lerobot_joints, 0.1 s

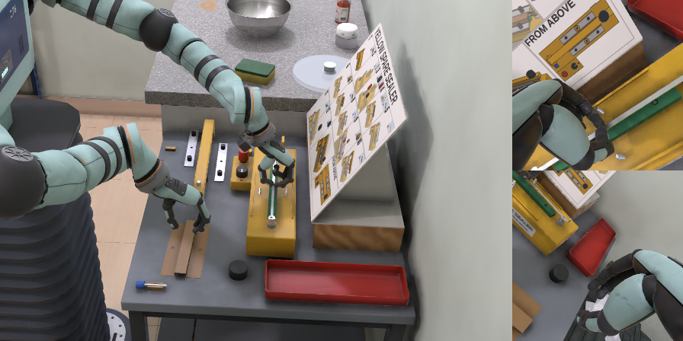R joints 71 69 -89 127 55 -77 115, 434 -207 953, 0 0 -100, 100 -2 0, 26, tips 12 20 104, 18 58 105, 3 58 105. L joints 69 16 -68 53 66 -69 85, 597 13 878, -16 -15 -98, -98 -10 17, 0, tips 15 -31 91, 16 -44 92, 5 -37 54. Torso joints 323. Base. Camera 567 -1117 1769, -1 80 -60, 100 4 4
{"right_j1.pos": 70.7, "right_j2.pos": 68.9, "right_j3.pos": -88.9, "right_j4.pos": 127.0, "right_j5.pos": 54.7, "right_j6.pos": -77.1, "right_j7.pos": 115.0, "right_grip.pos": 32, "right_thumb_x.pos": 12.1, "right_thumb_y.pos": 20.0, "right_thumb_z.pos": 104.2, "right_index_x.pos": 18.2, "right_index_y.pos": 58.3, "right_index_z.pos": 105.2, "right_middle_x.pos": 3.5, "right_middle_y.pos": 58.4, "right_middle_z.pos": 105.4, "left_j1.pos": 68.6, "left_j2.pos": 16.2, "left_j3.pos": -68.1, "left_j4.pos": 53.4, "left_j5.pos": 66.4, "left_j6.pos": -69.4, "left_j7.pos": 85.1, "left_grip.pos": 0, "left_thumb_x.pos": 14.6, "left_thumb_y.pos": -31.2, "left_thumb_z.pos": 90.6, "left_index_x.pos": 16.0, "left_index_y.pos": -43.6, "left_index_z.pos": 92.1, "left_middle_x.pos": 5.4, "left_middle_y.pos": -37.2, "left_middle_z.pos": 53.6, "t1.pos": 322.9, "forward.pos": 0.0, "left.pos": 0.0, "turn_left.pos": 0.0}

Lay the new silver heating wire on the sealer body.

{"right_j1.pos": 70.7, "right_j2.pos": 68.9, "right_j3.pos": -88.9, "right_j4.pos": 127.0, "right_j5.pos": 54.7, "right_j6.pos": -77.1, "right_j7.pos": 115.0, "right_grip.pos": 32, "right_thumb_x.pos": 12.2, "right_thumb_y.pos": 19.9, "right_thumb_z.pos": 104.2, "right_index_x.pos": 18.4, "right_index_y.pos": 58.8, "right_index_z.pos": 105.2, "right_middle_x.pos": 3.5, "right_middle_y.pos": 58.5, "right_middle_z.pos": 105.4, "left_j1.pos": 68.3, "left_j2.pos": 16.0, "left_j3.pos": -68.2, "left_j4.pos": 53.1, "left_j5.pos": 66.1, "left_j6.pos": -69.1, "left_j7.pos": 85.0, "left_grip.pos": 0, "left_thumb_x.pos": 15.5, "left_thumb_y.pos": -36.9, "left_thumb_z.pos": 87.5, "left_index_x.pos": 16.8, "left_index_y.pos": -39.2, "left_index_z.pos": 89.7, "left_middle_x.pos": 5.4, "left_middle_y.pos": -36.7, "left_middle_z.pos": 54.2, "t1.pos": 322.9, "forward.pos": 0.1, "left.pos": -0.2, "turn_left.pos": 0.0}
